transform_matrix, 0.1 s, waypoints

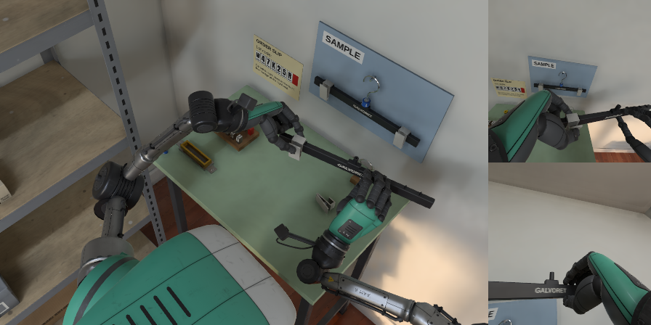R 508 -119 358, 99 7 8, -4 -45 89, 18, tips 5 20 124, 20 51 123, 4 57 126, -12 63 123, -27 54 109. L 515 46 365, 5 -73 -68, -100 0 -7, 15, tips 15 -26 124, 15 -67 125, 6 -45 62, -10 -43 56, -22 -42 51. Base. Camera -115 -176 1144, 54 29 -79, 48 -88 0
right matrix: -0.094 -0.040 0.995 0.508 0.890 -0.452 0.066 -0.119 0.447 0.891 0.078 0.358; gripper: 0.018; thumb: 0.005 0.020 0.124; index: 0.020 0.051 0.123; middle: 0.004 0.057 0.126; ring: -0.012 0.063 0.123; little: -0.027 0.054 0.109
left matrix: -0.046 -0.998 0.047 0.515 -0.686 -0.003 -0.727 0.046 0.726 -0.065 -0.685 0.365; gripper: 0.015; thumb: 0.015 -0.026 0.124; index: 0.015 -0.067 0.125; middle: 0.006 -0.045 0.062; ring: -0.010 -0.043 0.056; little: -0.022 -0.042 0.051
base: 0.000 0.000 0.000

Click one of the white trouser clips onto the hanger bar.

right matrix: -0.093 -0.030 0.995 0.508 0.991 -0.104 0.089 -0.116 0.101 0.994 0.040 0.357; gripper: 0.004; thumb: 0.028 0.055 0.114; index: 0.020 0.049 0.122; middle: 0.005 0.049 0.122; ring: -0.012 0.052 0.118
left matrix: -0.042 -0.999 0.033 0.515 -0.684 0.004 -0.730 0.048 0.729 -0.053 -0.683 0.363; gripper: 0.001; thumb: 0.016 -0.039 0.121; index: 0.018 -0.053 0.122; middle: 0.006 -0.045 0.063; ring: -0.010 -0.043 0.055; little: -0.021 -0.042 0.051
